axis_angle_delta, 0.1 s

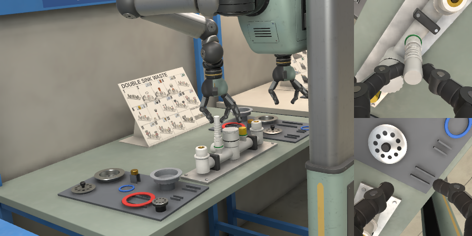R 268 -361 152, 0 0 -100, -82 -57 0, 46, tips 0 -32 145, 23 102 129, 0 31 147, -23 101 131. L 286 78 184, 0 0 -100, 83 56 0, 16, tips 0 18 144, 23 -78 145, 0 -16 146, -23 -78 145. Base. Camera -762 1426 641, 65 -71 -25, -75 -66 -9

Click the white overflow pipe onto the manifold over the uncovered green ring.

right position: 0.0 0.0 0.0; rotation: -1.00 0.05 -0.02 0.1; gripper: 4.6; index: 0.0 0.0 0.0; middle: 0.0 0.0 0.0; ring: 0.0 0.3 -0.3
left position: 0.1 0.0 0.3; rotation: -0.07 0.98 0.16 0.1; gripper: 0.1; thumb: 0.0 -0.6 -0.2; index: 0.0 0.0 0.0; middle: 0.0 0.9 -0.3; ring: 0.0 0.0 0.0
base: 0.0 0.0 0.0
